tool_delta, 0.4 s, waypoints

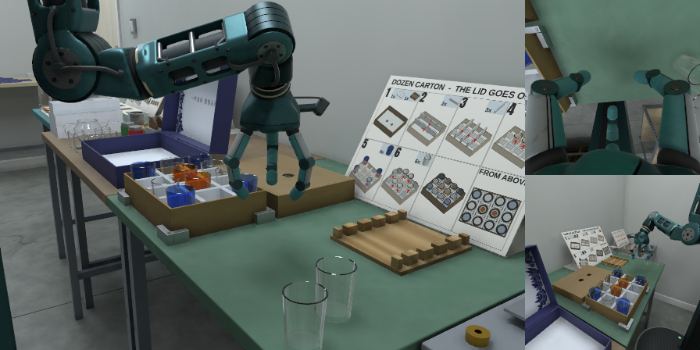R 13 234 740, 0 100 1, -7 1 -100, 74, tips 0 -45 152, 39 23 152, -39 23 153. Base. Camera 363, 0 28 96, 100 0 0

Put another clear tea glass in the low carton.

R583630502500500523501t500500500i500500500m500500500 B500500500
